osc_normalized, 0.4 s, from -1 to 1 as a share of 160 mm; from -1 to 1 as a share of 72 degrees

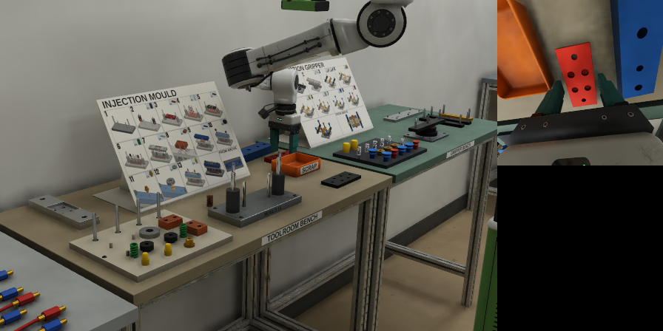R 744 -172 31, 0 0 -100, 100 -1 0, 64. Base. Camera -426 1343 570, 63 -72 -30, -75 -66 2

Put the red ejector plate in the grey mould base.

[-0.002, -0.003, -0.072, 0.005, -0.003, 0.000, 0.03, 0.000, 0.000, 0.000]
